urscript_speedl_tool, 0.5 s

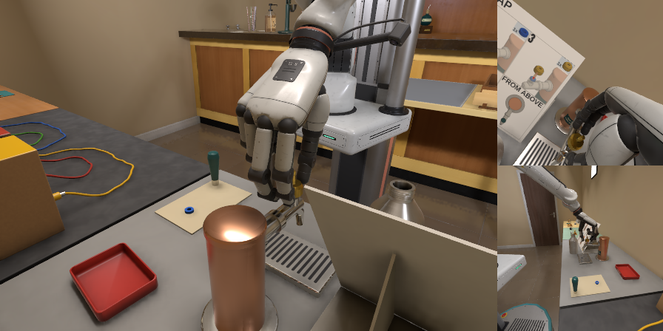R 63 239 418, 3 100 3, -61 4 -79, 44, tips 21 34 177, 34 99 178, 9 99 178, -14 58 94, -31 55 85. Base. Camera 415, -1 45 89, 100 2 0

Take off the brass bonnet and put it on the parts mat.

speedl(in_tool([0.000, 0.000, 0.000, -0.05, 0.03, 1.10]), a=5)
rq_move(173)
set_thumb([0.000, 0.000, 0.000])
set_index([0.000, 0.000, 0.000])
set_middle([0.000, 0.000, 0.000])
set_ring([0.000, 0.000, 0.000])
set_little([0.000, 0.000, 0.000])
set_base([0.000, 0.000, 0.000])
